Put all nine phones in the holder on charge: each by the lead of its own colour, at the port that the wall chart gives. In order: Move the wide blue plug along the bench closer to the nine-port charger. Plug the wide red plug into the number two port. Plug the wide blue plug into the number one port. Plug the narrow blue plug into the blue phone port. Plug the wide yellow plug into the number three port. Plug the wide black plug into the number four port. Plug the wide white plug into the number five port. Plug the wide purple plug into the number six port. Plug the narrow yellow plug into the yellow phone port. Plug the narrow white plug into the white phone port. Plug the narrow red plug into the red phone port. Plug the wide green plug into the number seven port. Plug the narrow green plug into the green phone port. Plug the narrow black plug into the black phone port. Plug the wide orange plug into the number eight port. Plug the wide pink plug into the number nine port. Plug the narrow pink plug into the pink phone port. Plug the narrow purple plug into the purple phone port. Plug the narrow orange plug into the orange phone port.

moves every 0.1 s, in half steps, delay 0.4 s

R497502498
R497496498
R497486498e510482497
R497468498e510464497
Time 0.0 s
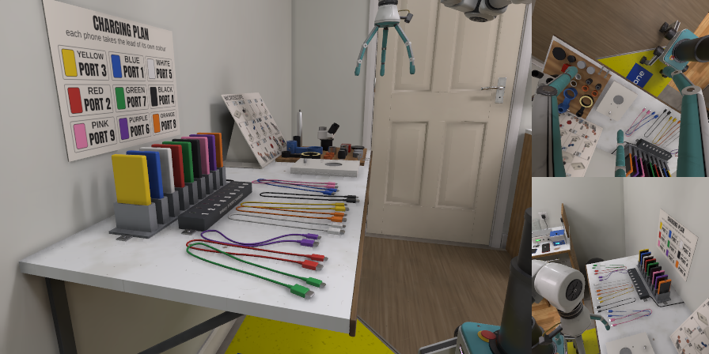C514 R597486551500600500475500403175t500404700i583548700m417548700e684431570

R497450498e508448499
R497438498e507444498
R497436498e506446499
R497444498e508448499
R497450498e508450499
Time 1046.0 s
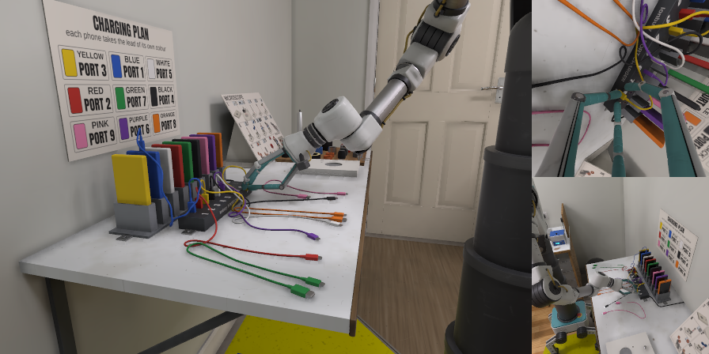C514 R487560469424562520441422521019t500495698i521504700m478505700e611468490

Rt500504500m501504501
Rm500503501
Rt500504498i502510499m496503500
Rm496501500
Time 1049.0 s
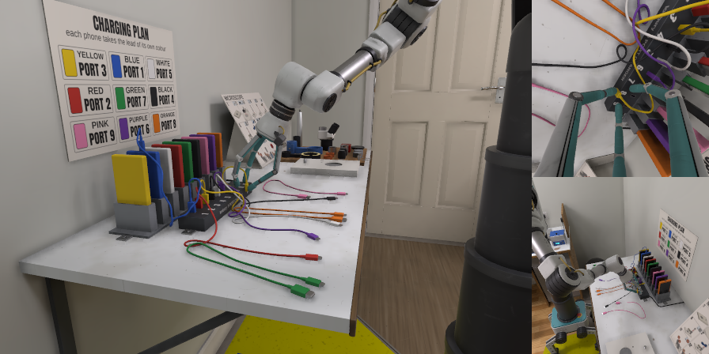C514 R484558469461591514412459525033t500484703i523514700m476510701e588457497

Rt500508499i495497501m509499500
Rt500508499
Rt500508500i494496501m509498500
Rt500507500i493496500m508496499
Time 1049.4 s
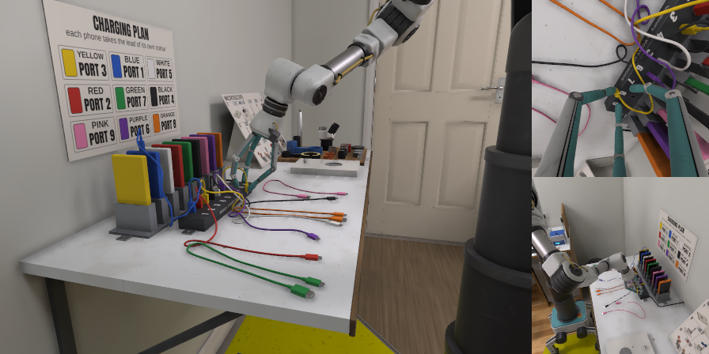C514 R484558469463592514412460525033t500483704i523514700m476510701e587457497

Rt500507500i492495500m507496499
Rt500507499i492495499m505497499
Rt500507500
Rt500507500
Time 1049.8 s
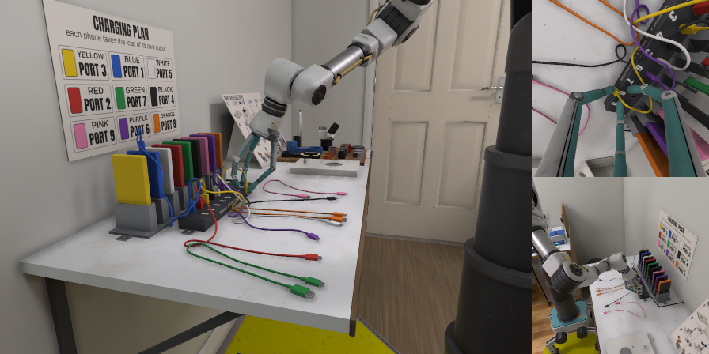C514 R484558469463592514412460525022t500480706i516509701m487507701e587457496

Rt500506500
hold
Rt500506500
R496500502500500500500
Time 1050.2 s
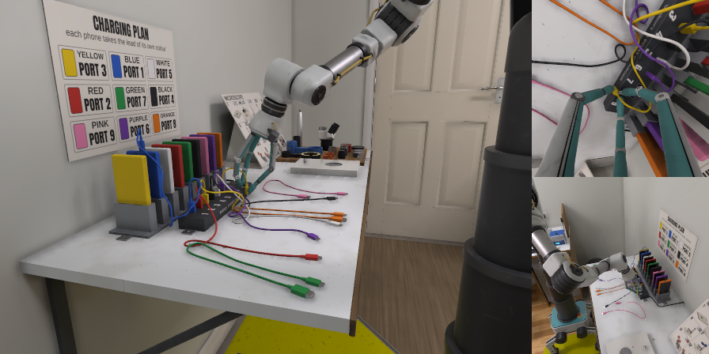C514 R484558469462592514412460525014t500478708i508505700m492505700e587457496

Rt500506500
Rt500506500
Rt500506500
Rt500505500i505503499m495503499
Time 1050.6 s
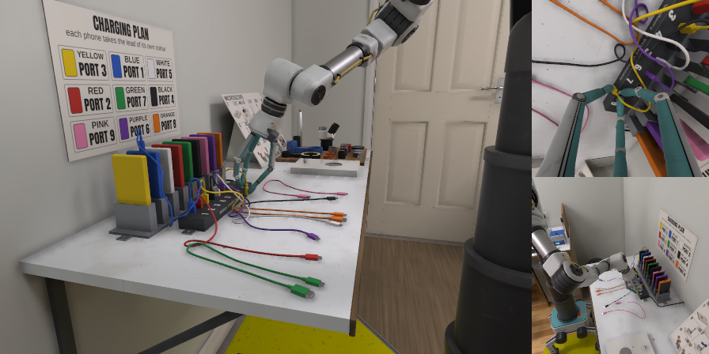C514 R483558469463592514412460525015t500477709i508504700m492505700e587457496

hold
Rt500505500i506504499m494503499
Ri508504500m492504500
Rt500505500i508505501m491505501
Rt500505500i508504501m492505501
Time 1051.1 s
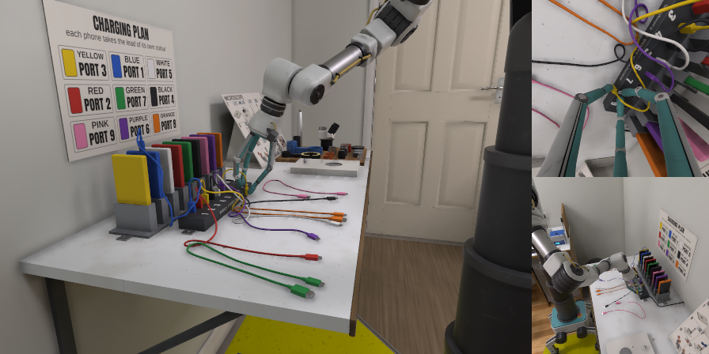C514 R483558469463592514412461525021t500476710i511507699m489507699e587457496

hold
Rt500505500
Rt500505500
Rt500505500
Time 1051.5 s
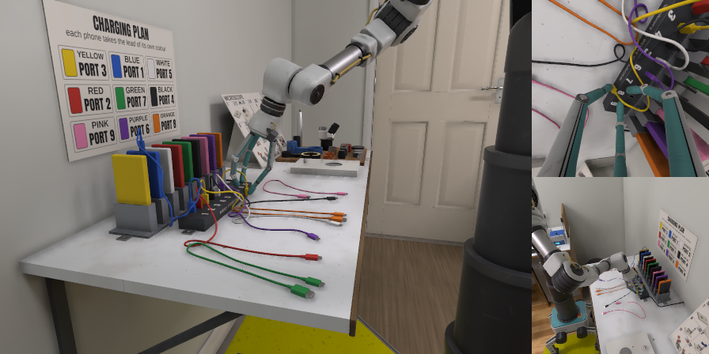C514 R483558469463592514412460525034t500475711i520511699m480511699e587457496

Rt500505500
Rt500505500
Rt500505500
Rt500505500
R500504503502500507500t500505500
R507506500506500519500t500505500
R514508498509500532500
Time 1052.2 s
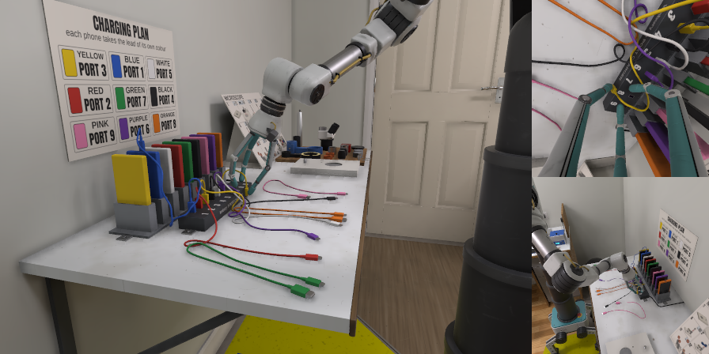C514 R483558469463592514412460525039t500475713i523513700m477513699e587457496

R520510497511498538500
R519510494512498541500t500505500
R518510496513498542500
R518512496513498542500
R515512496513498542500t500504500e550538473
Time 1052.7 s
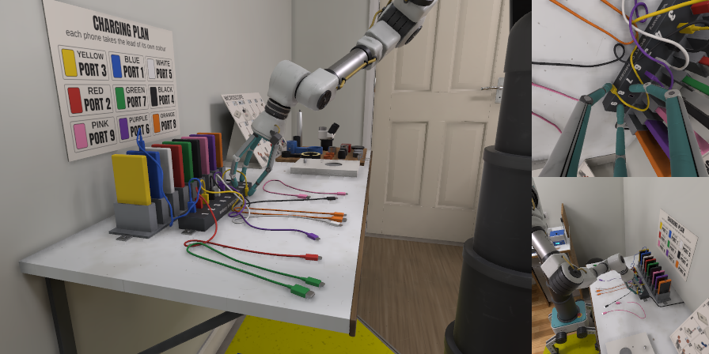C514 R484558469454587517416451524039t500475713i523513700m477513699e594459496

R515512496510498537500
R508510499506498525500t500504500
hold
R497504500t500503500
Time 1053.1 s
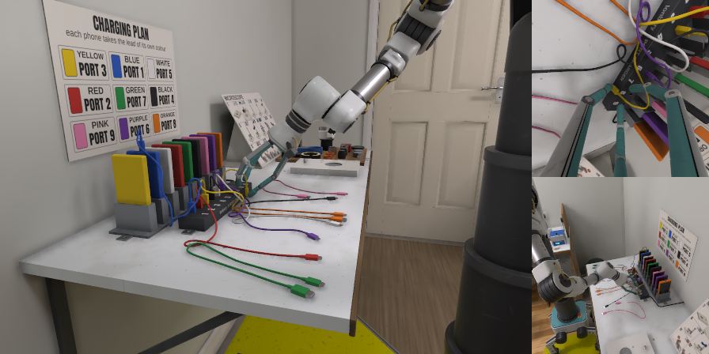C514 R486559469435573523430431519039t500476714i523513700m477513699e604465492

Rt500503500
R496502502500500503500t500504500
hold
R496502502t500504500
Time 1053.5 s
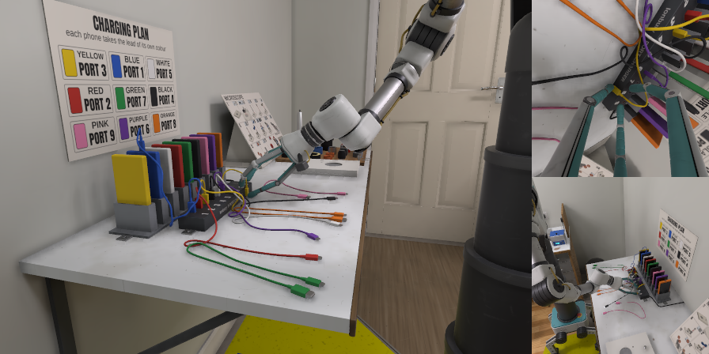C514 R487559468426563525439422516037t500478714i523513700m477513699e607468490

hold
Ri493496500m507496500
Rt500504500
Ri493496500m507496500
Ri495498500m504497500
Rt500504500i497499500m503498500
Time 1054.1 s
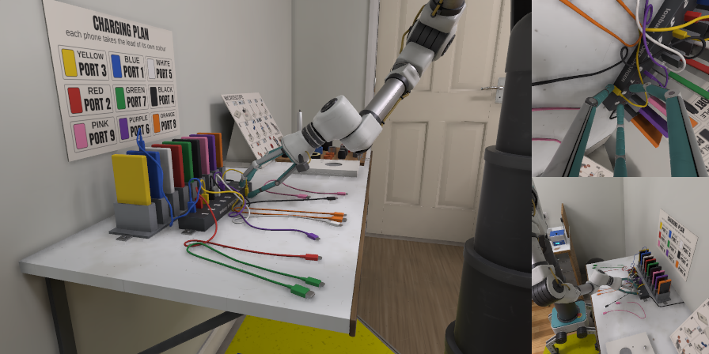C514 R487559468426562525439422516036t500478714i523513700m477513699e608468490

hold
hold
hold
Rt500504500
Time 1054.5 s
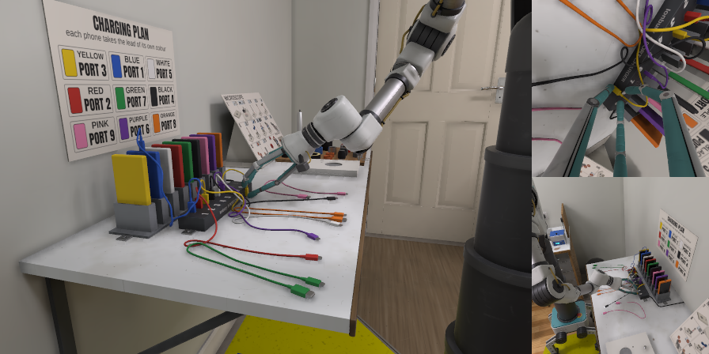C514 R488559468426563525439422516022t500479715i513508700m486508699e608468490

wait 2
R500504503
R504506501500500500500
R504510501500500493500t500504500
R502514501501500488500t500503500
R499518502500500490500t500503500
R499520502
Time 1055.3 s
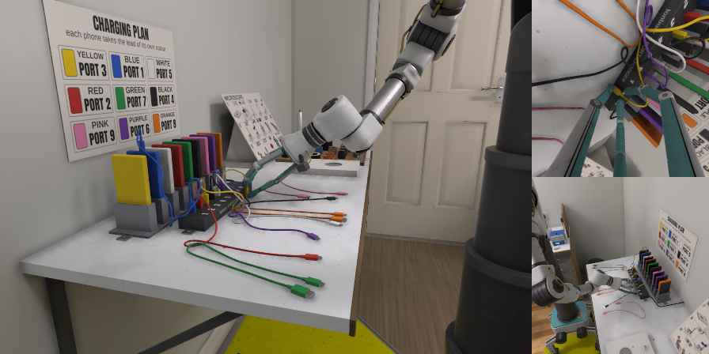C514 R488560468426563524439422516020t500481715i513508700m487508699e608468490

R498518503500500497500t500500501
Rt500498500
hold
Rt500496500
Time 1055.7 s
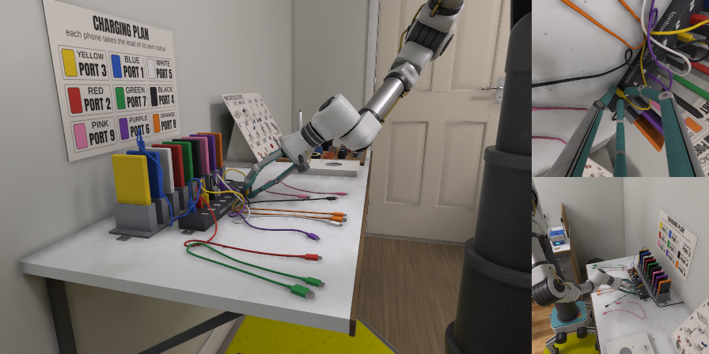C514 R489561468429566525435425516016t500488715i513508700m487508699e606468490

Rt500496501
R494508505498500499500
R490504507497502488500
R485500506492502474500
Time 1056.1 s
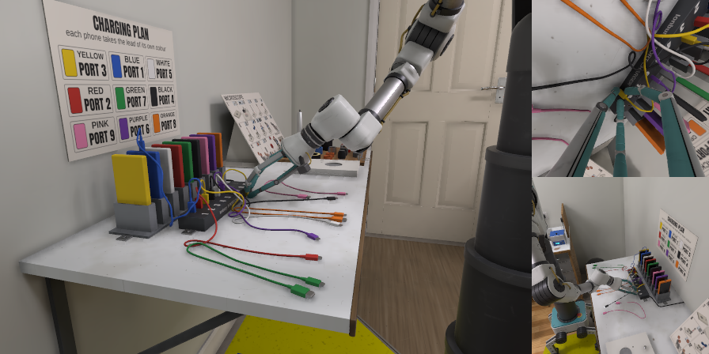C514 R489562468430567524434426516013t500492714i513508700m487508699e606468490

R482496507490504463500t500496501
R482498507487502460500
R489500504492502471500
R495504504495500484500
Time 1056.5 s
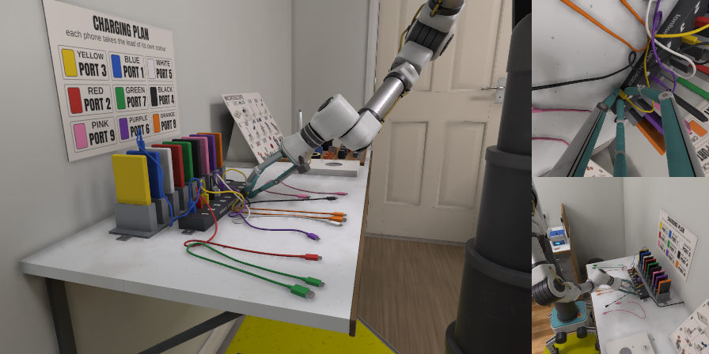C514 R489562468434572524430430518013t500492714i513508700m487507699e604466491

Ri501502501m500502501
Ri501504501m500503501
R499508502t500497500i501505501m499504501
Ri497502501m504501500
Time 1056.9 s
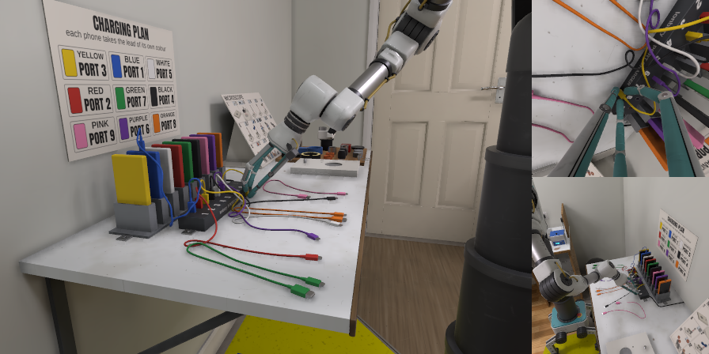C514 R488561468448583520420444522013t500491715i513506699m487507699e597462494

Ri493501501m507499500
Rt500496501m507500501
Ri492500500m508500500
Ri492500499m509499499
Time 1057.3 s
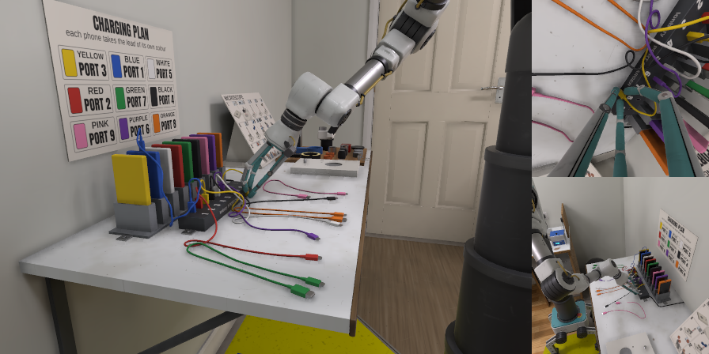C514 R488562468449584520419446522012t500491714i513507699m487507700e597462494

R498508503i491500497m510499497
Ri493502497m509500496
Ri495504497m508502497
hold
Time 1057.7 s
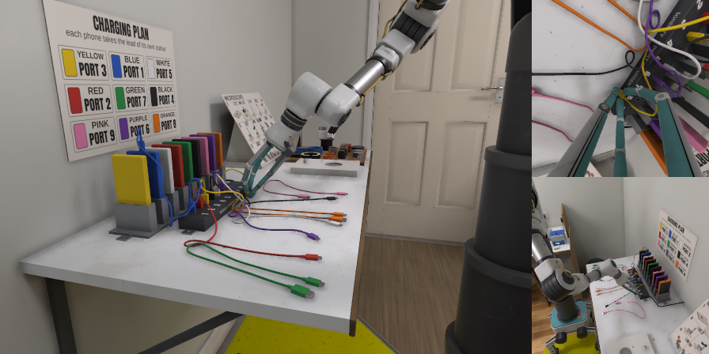C514 R488561468449584520419446522009t500491715i510505701m489506701e597462494

Rm509502497
Ri493503498
Ri492501498m509501497
hold
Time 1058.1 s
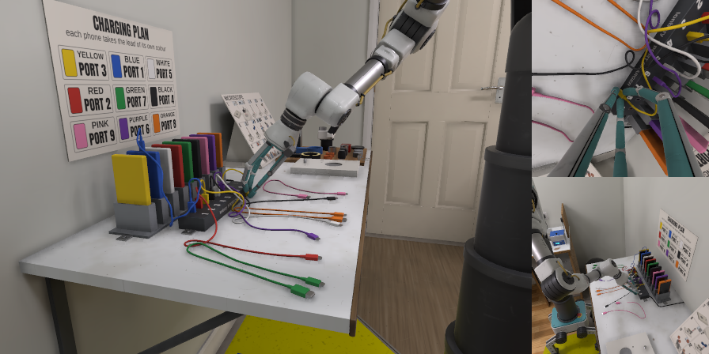C514 R488562468449584520419446522009t500491715i511506700m489506700e597462494

hold
R499504502
R502502501
R504500501
R504498501
Ri498498500m501498500
Ri497496500m501495500
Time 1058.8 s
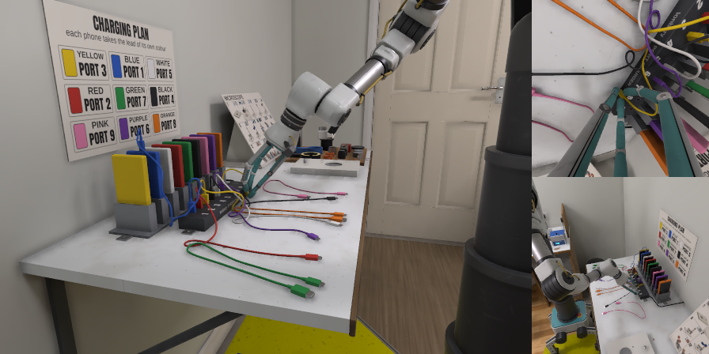C514 R488562468449584520419446522009t500491715i511506700m490507700e597462494

Rt500498500i495495499m502494499
Rt500497500i493496498m505495498
Ri493499498m507499498
R503502500i493501498m509502498
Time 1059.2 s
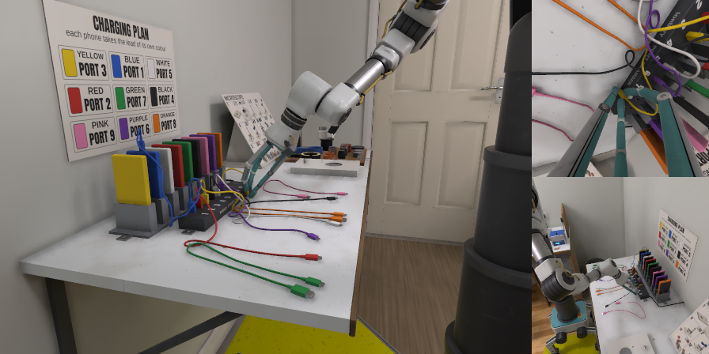C514 R488561468449584520419446522011t500489715i511506700m489506700e597462495

hold
hold
R503502500
Rt500496500i499502499m502502499
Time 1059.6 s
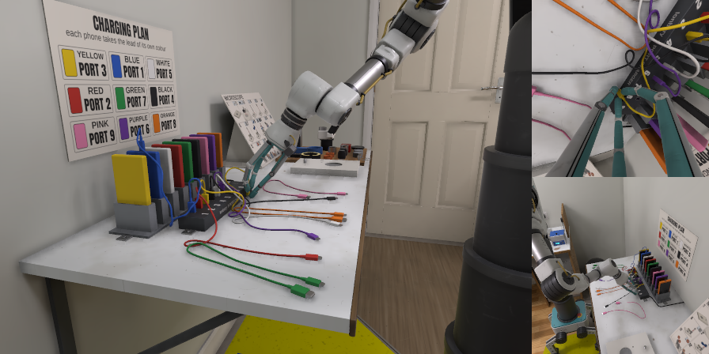C514 R488561468449584520419446522010t500488715i510503700m489503700e597462495

Ri498503499m503502499
Ri497503498m504503498
Ri495501497m505501498
Ri493499497m506499498
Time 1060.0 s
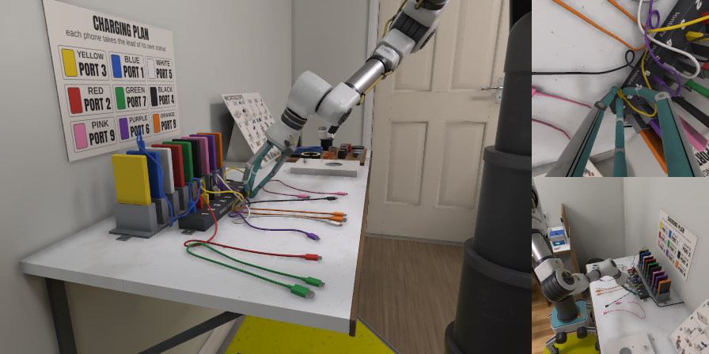C514 R488561468449584520419446522012t500487715i511506700m489506700e597462495

Ri491496498m507497498
Ri493496500m508495499
hold
hold
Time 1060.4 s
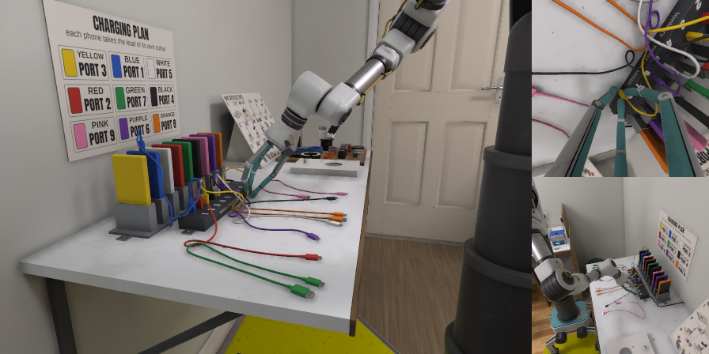C514 R488561468449584520419446522013t500487715i511508699m490508699e597462495

hold
hold
R503496500
R503490500
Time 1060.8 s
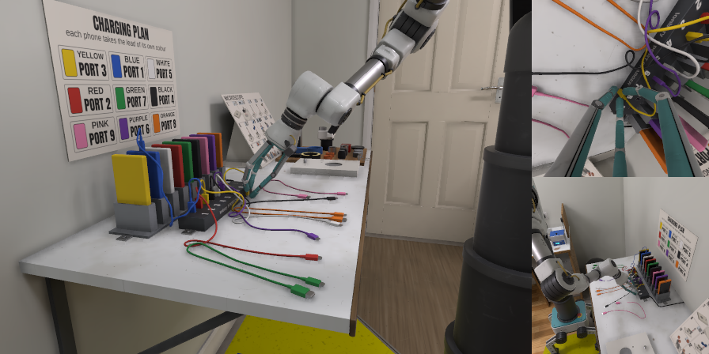C514 R488561468449584520419446522011t500487715i511505700m490504700e597462495

R502486501i498501499m500502499e492488507
R502484501i497501498m501503498
Ri496502497m501504498
Ri495501497m504503498
R502498501i494500498m506500498
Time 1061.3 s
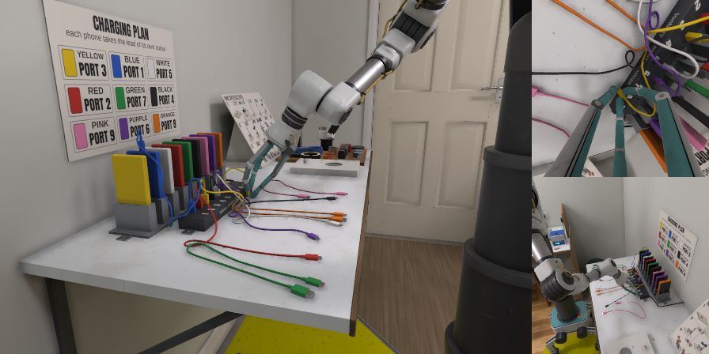C514 R489560468449584520419446522013t500484715i511505700m490504700e597461495

Ri494499500m508497499
Ri494498501m506496500
hold
hold
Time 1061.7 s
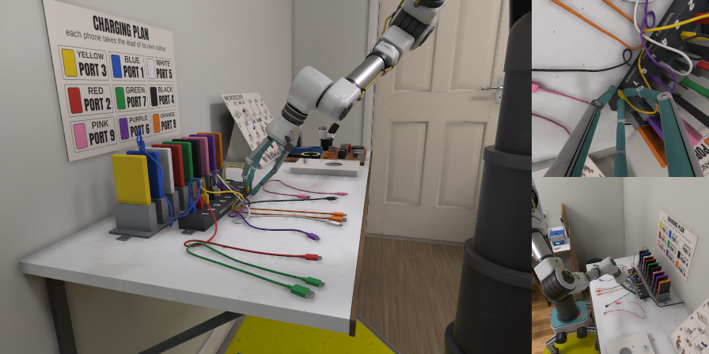C514 R489558468449584520419446522015t500484715i510507698m488509699e597460496

hold
Rt500496500i500500498m504499498
Ri501501498m505498497
Rt500496500i502502498m506498497
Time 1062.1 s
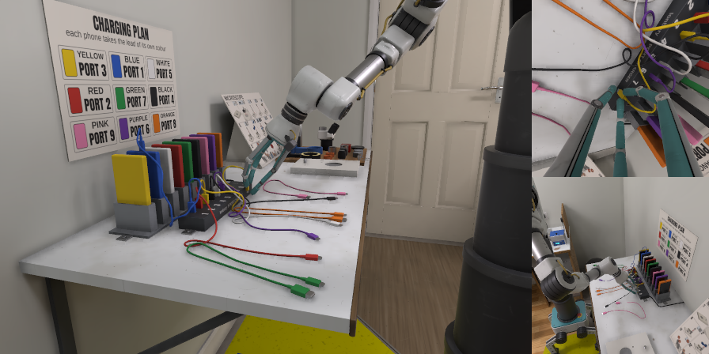C514 R489558468449584520419446522014t500484715i510506701m488506701e597459496

Rt500496499i498501498m506499497
Rt500496500i494499499m505500499
Rt500496499i491498499m504501500
Rt500496499i492500500m502502502
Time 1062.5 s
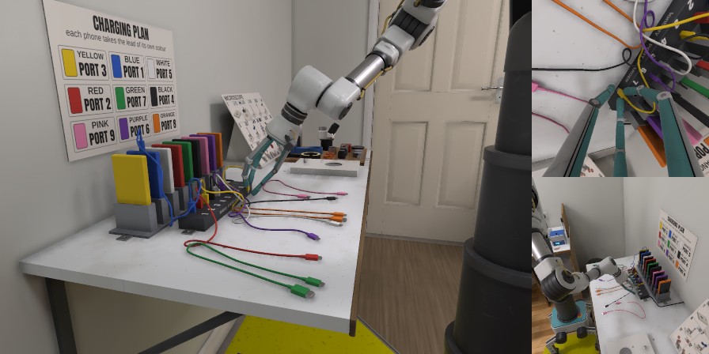C514 R488558468449584520419446522018t500479715i514507699m491505698e597459496

Rt500496499i492500500m503501502
Rt500496499i492499500
Rt500496499i492497499m506499498
Rt500496499i492495497m506498497
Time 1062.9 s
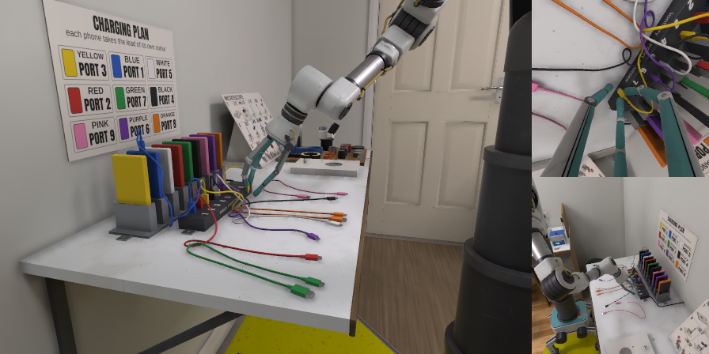C514 R488558468449584520419446522021t500474714i511507700m489507701e597460496

hold
hold
hold
hold
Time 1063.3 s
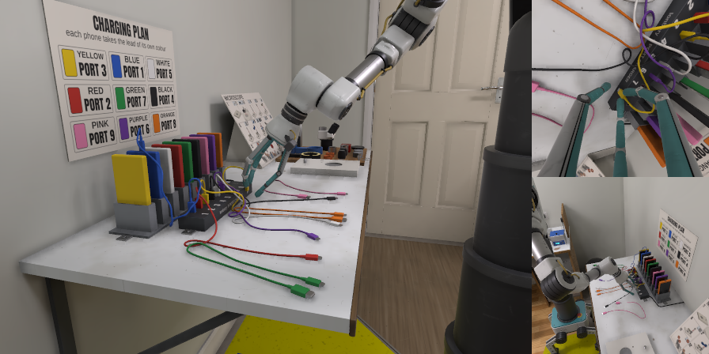C514 R488558468449584520419446522024t500469712i510506701m488506701e597460496

hold
hold
hold
hold
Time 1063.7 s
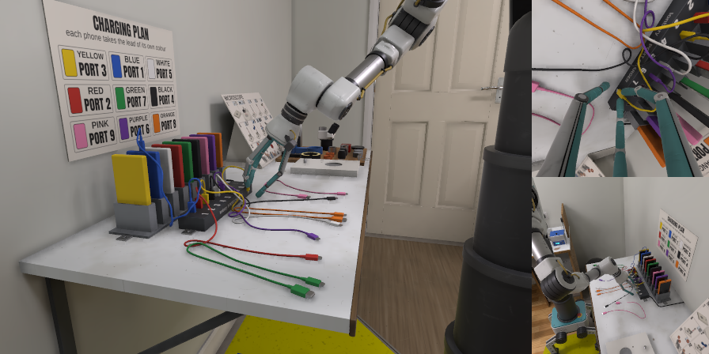C514 R488558468449584520419446522024t500468712i509503700m488506701e597460496

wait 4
Rt500496499i501503499m504499498
Ri501505498m505499497
Rt500496498i502507498
Rt500496498i499505498m506499497
Rt500498498i495501499m506499498
Rt500503498i495497501m505499499
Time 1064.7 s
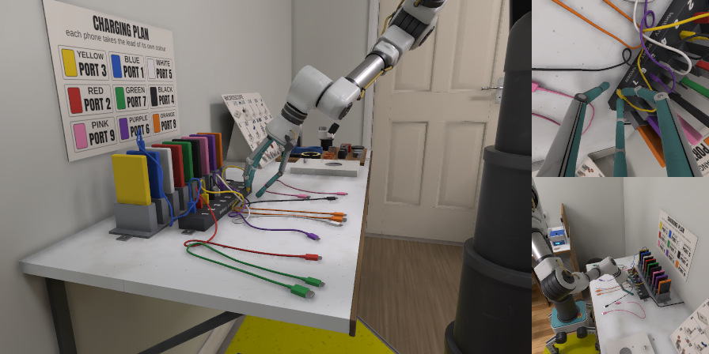C514 R488558468449584520419446522026t500466712i511505700m489506700e597460496

Rt500506498i497494501m503500501
Rt500507498i498492501m502501502
Rt500507498i496491500m501502502
hold
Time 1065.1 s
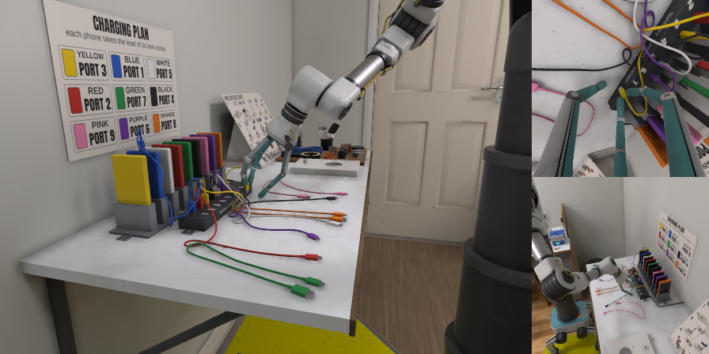C514 R488558468449584520419446522030t500462709i513511699m492505698e597460496

hold
hold
hold
R512492497
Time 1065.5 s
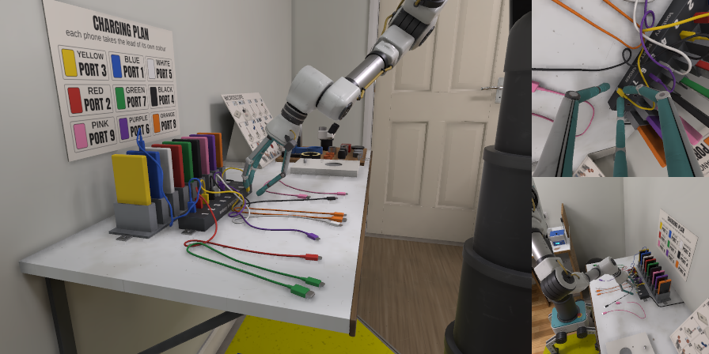C514 R488558468449584520419446522022t500472706i513502701m491506701e597460496

R522482494
R530474493499498494500
R533474492497498488500
R534478495495496474500
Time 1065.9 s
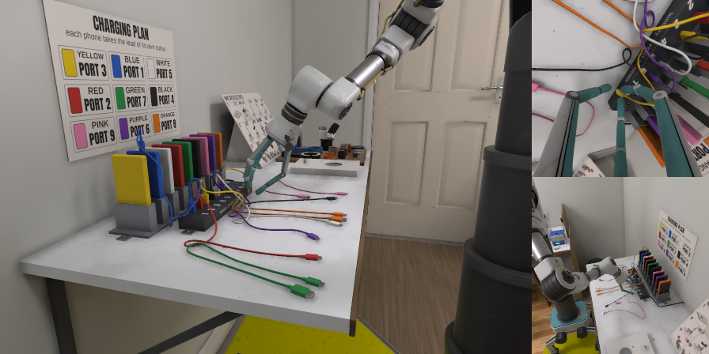C514 R489558468449584520419446522021t500473706i512500701m490507701e597459496

R534484495492496464500
R532488497492494457500
R532492494490494453500
R533494492490494453500
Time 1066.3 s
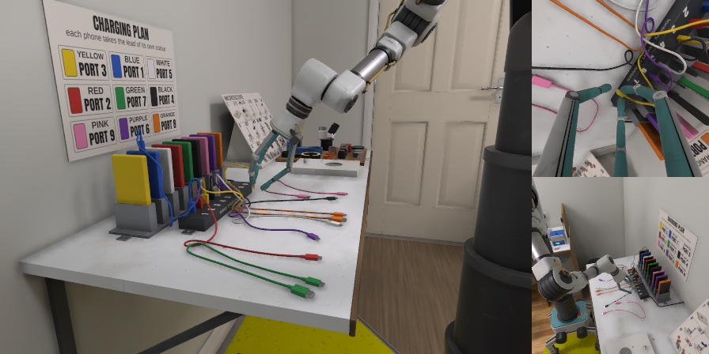C514 R494554466455587518415451522021t500473706i512500701m490507701e599455499

R533498490490494453500
R534502488490494453500
R534504485490494453500
R535506484490494450500
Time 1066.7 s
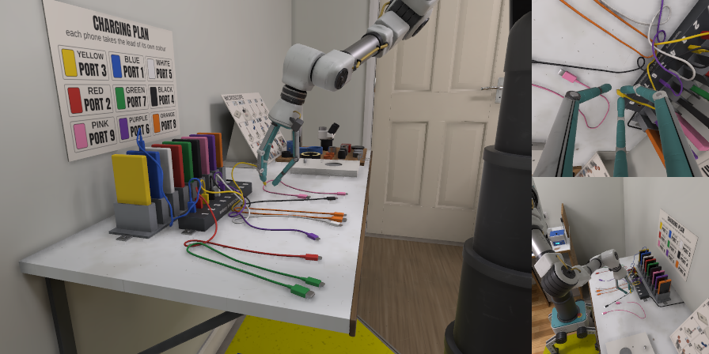C514 R501552465478597512405476520021t500473706i512500701m491507701e592451500

R537510480492494451500e428506476
R538512479490494453500
R540514480490494453500
R540514480490494453500
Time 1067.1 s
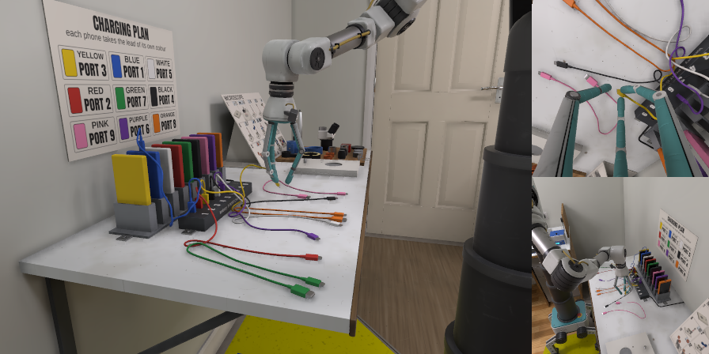C514 R509553463505600506402504517021t500473706i512500701m491507701e583451499

R540516477490494453500
R540520477492494454500t500506498i499506499m499499498
R542524477492494457500
R544528478492494461500t500505498i500504499m498499499
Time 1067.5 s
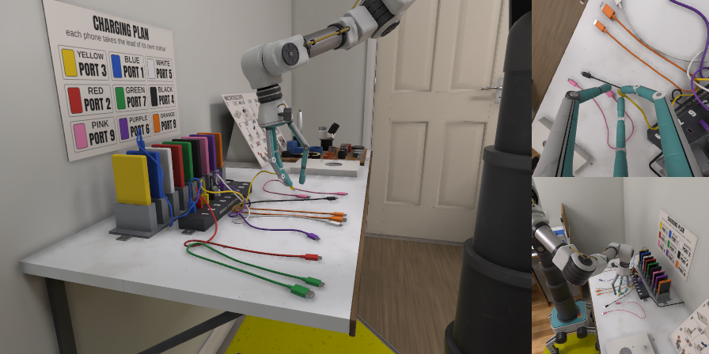C514 R517555459533594501406532513020t500473706i511500701m491507701e572453494

R543532480494496468500t500505498
R539534482494496475500t500505498
R534536485496498482500t500504497
R522532491498498489500t500504497
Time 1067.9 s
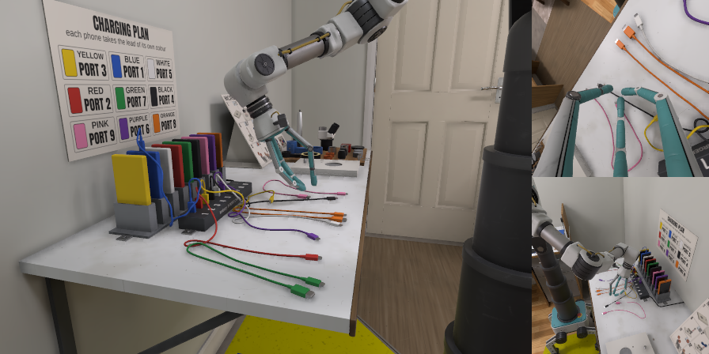C514 R524557455554584498416554508016t500478704i510505700m491506699e563457487

R512528497t500503498
R506518499
hold
hold
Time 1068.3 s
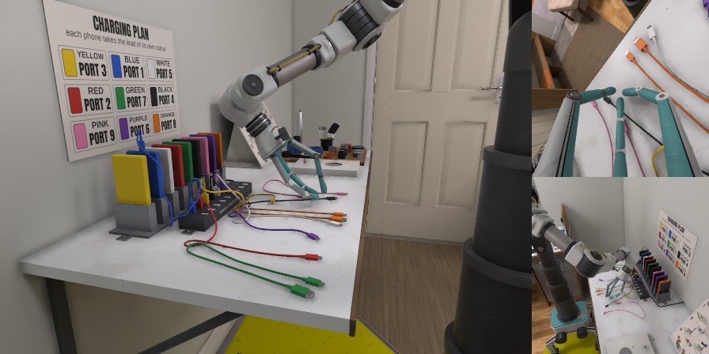C514 R531562452566575496425566504012t500484701i509505699m490505699e560462481

hold
Rt500508499
hold
Rt500507499
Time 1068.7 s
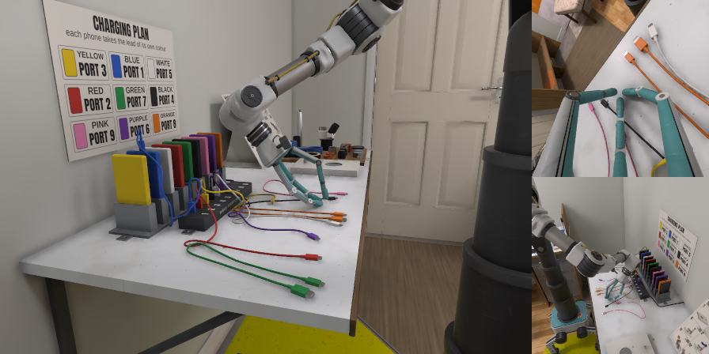C514 R532565451567574497426567504010t500487699i509505699m490505699e559463479

hold
hold
hold
hold
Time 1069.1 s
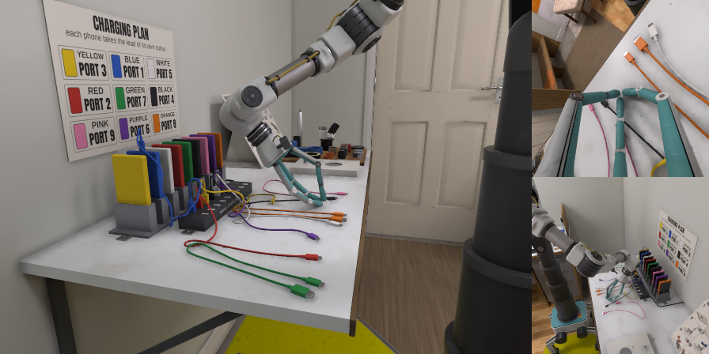C514 R532565451567574497426567504004t500496698i509505699m490505699e559463480

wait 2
Ri507504500m493504500
hold
Ri506504500m494504500
Ri503502500
Ri505503501m497502501
Ri505504501m496503501
Ri506504501m496504501
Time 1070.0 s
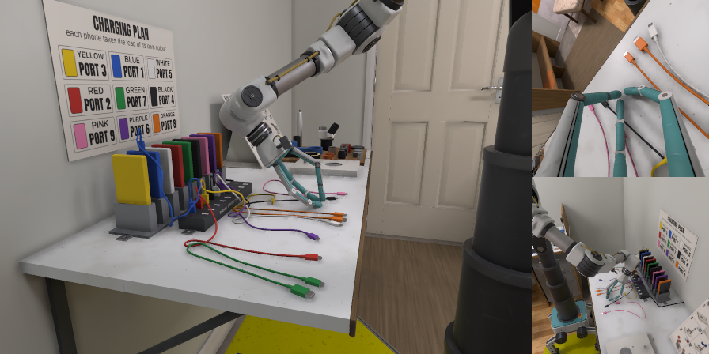C514 R532565451567574497426567504014t500496698i516509699m484509699e559463480

Ri505505501m496504501
Rm497504501
Ri501504502
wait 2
R503486502500502500500
R500468503500504500500
R492458507500518500500i498498499m503498500
R486464509500532500500m503497499
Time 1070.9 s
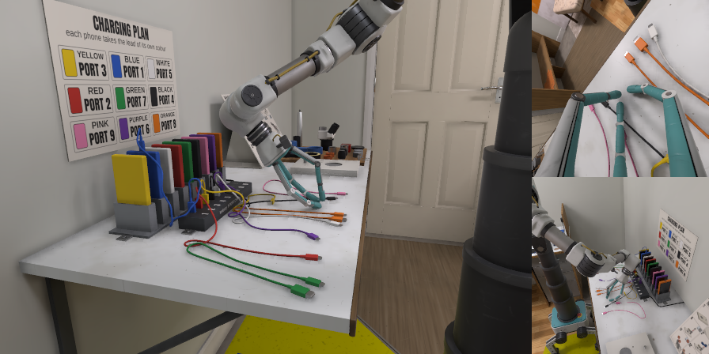C514 R532564451567574497426567504018t500496698i519510700m481510700e559463480

R479476512500544500500e501482516
R478486513500548500500
R476492515500548500500
R478496513499548502500
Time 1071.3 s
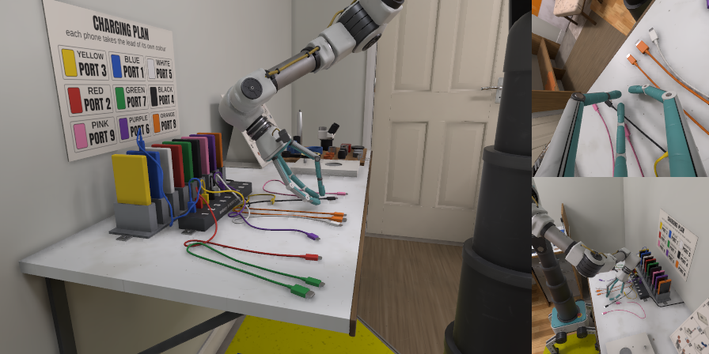C514 R530558451566574491426567510017t500496698i518510700m482511700e561460483

R479498514499548502500
R480498513499550502500
R480498513500550500500
R480498513500550500500
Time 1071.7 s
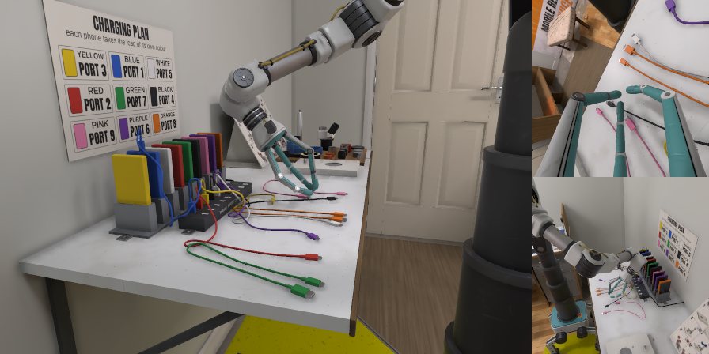C514 R526556452562574475431567528016t500496698i517510700m483510699e563458486

R480498513500548500500
R479498512499548502500
R482498511499548502500
R483498510499550502500
